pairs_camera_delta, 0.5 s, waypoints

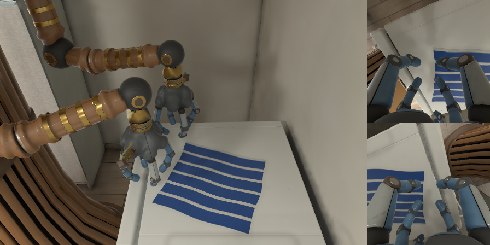R -105 150 893, 4 78 62, -40 -56 73, 60, tips 0 -40 179, 40 0 179, 0 40 179, -40 0 179. L -24 16 1054, 5 78 62, 92 -28 29, 60, tips 0 40 179, 39 0 178, 0 -40 178, -39 0 178. Camera 768, -5 -78 -62

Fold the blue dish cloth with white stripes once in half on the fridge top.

R: position x=+11 y=+63 z=+49 index index_x=+1 index_y=+0 index_z=+0 middle middle_x=+0 middle_y=+1 middle_z=+0 ring ring_x=-1 ring_y=+0 ring_z=+0 | L: position x=+13 y=+61 z=+51 grip=-1 thumb thumb_x=+0 thumb_y=+0 thumb_z=+0 index index_x=+0 index_y=+0 index_z=+0 middle middle_x=+0 middle_y=+0 middle_z=+0 ring ring_x=+0 ring_y=+0 ring_z=+0
